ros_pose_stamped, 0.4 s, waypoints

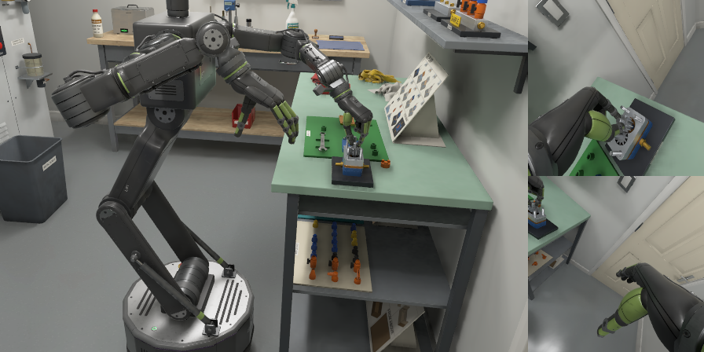R 342 -450 1137, 1 -1 -100, 100 0 1, 96, tips 15 -12 123, 21 106 124, 4 106 125, -13 107 122, -28 104 102. L 573 -50 975, 5 -2 -100, -88 47 -5, 1, tips 15 -36 124, 16 -57 126, 7 -45 62, -10 -43 56, -22 -42 51. Base. Camera 450 -1364 1489, -11 89 -44, 99 13 2
right_pose: {position: {x: 0.3417, y: -0.4504, z: 1.1367}, orientation: {x: 0.707, y: 0.708, z: -0.001, w: 0.006}}
right_gripper: {position: 0.0960}
right_thumb: {thumb_x: 0.0150, thumb_y: -0.0120, thumb_z: 0.1231}
right_index: {index_x: 0.0211, index_y: 0.1057, index_z: 0.1242}
right_middle: {middle_x: 0.0040, middle_y: 0.1063, middle_z: 0.1253}
right_ring: {ring_x: -0.0125, ring_y: 0.1067, ring_z: 0.1216}
right_little: {little_x: -0.0281, little_y: 0.1044, little_z: 0.1022}
left_pose: {position: {x: 0.5731, y: -0.0503, z: 0.9747}, orientation: {x: -0.512, y: 0.858, z: -0.020, w: 0.015}}
left_gripper: {position: 0.0005}
left_thumb: {thumb_x: 0.0153, thumb_y: -0.0358, thumb_z: 0.1244}
left_index: {index_x: 0.0158, index_y: -0.0574, index_z: 0.1255}
left_middle: {middle_x: 0.0068, middle_y: -0.0453, middle_z: 0.0622}
left_ring: {ring_x: -0.0104, ring_y: -0.0427, ring_z: 0.0562}
left_little: {little_x: -0.0219, little_y: -0.0417, little_z: 0.0512}
base: {forward: 0.0000, left: 0.0000, turn_left: 0.000}

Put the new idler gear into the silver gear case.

right_pose: {position: {x: 0.3417, y: -0.4507, z: 1.1368}, orientation: {x: 0.707, y: 0.708, z: -0.001, w: 0.006}}
left_pose: {position: {x: 0.5731, y: -0.0509, z: 0.9713}, orientation: {x: -0.512, y: 0.858, z: -0.020, w: 0.016}}
left_gripper: {position: 0.0001}
left_thumb: {thumb_x: 0.0169, thumb_y: -0.0496, thumb_z: 0.1197}
left_index: {index_x: 0.0176, index_y: -0.0448, index_z: 0.1208}
left_middle: {middle_x: 0.0068, middle_y: -0.0453, middle_z: 0.0621}
left_ring: {ring_x: -0.0106, ring_y: -0.0430, ring_z: 0.0561}
left_little: {little_x: -0.0215, little_y: -0.0417, little_z: 0.0511}
base: {forward: 0.0000, left: 0.0001, turn_left: 0.000}
